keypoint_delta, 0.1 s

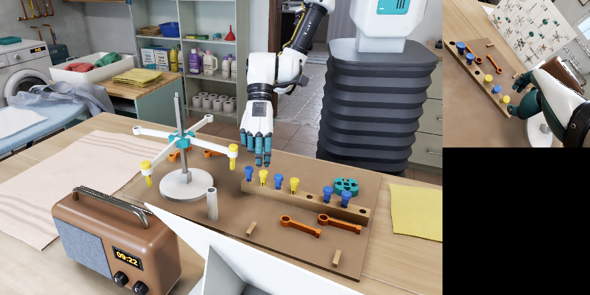R 90 430 711, 1 100 0, -16 0 -99, 38, tips 15 20 125, 23 73 125, 6 73 126, -10 40 66, -22 39 60. Base. Camera 553, -2 49 87, 100 4 0

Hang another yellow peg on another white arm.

R501508499500499501500499501t500500500r500500500l500500500 B500500500
